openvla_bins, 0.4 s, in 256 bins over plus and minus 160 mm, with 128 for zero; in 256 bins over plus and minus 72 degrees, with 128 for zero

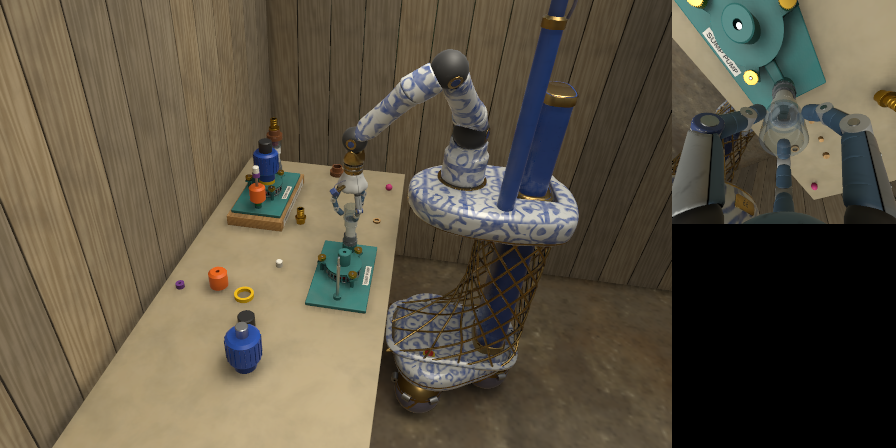R 48 -36 1584, -2 82 57, -36 -54 76, 48, tips 0 -31 145, 27 16 146, -29 16 146. Base. Camera 1042, 3 -82 -57

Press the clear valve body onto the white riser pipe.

130 95 110 128 128 128 111 128 122 129 132 130 129 124 130 129 128 128 128
